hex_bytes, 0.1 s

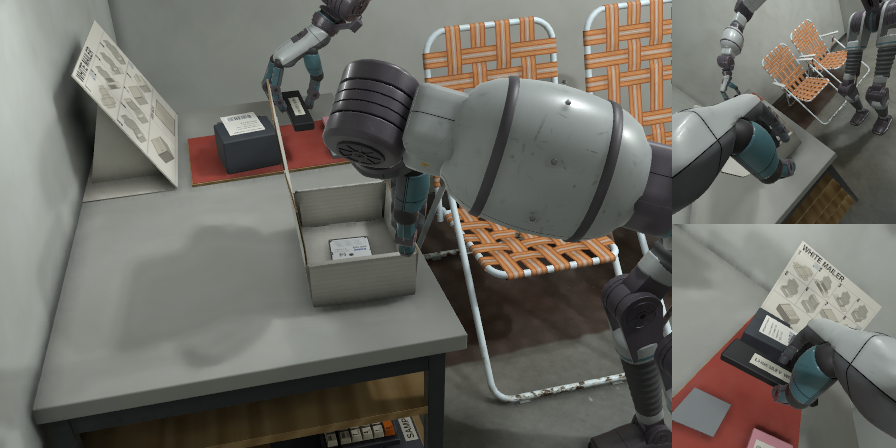R -125 566 1519, -7 100 -2, -97 -8 -22, 39, tips 21 28 153, 30 87 155, 6 87 154. L 64 473 787, 2 100 9, -17 9 -98, 33, tips 22 -31 153, 30 -85 155, 6 -85 154. Base. Camera 1470, -3 50 86, 100 6 0

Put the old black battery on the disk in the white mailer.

9087EC7A1800800800CCF800800800800800800800800800800800800800800800B91800800800800800800800800800800800800
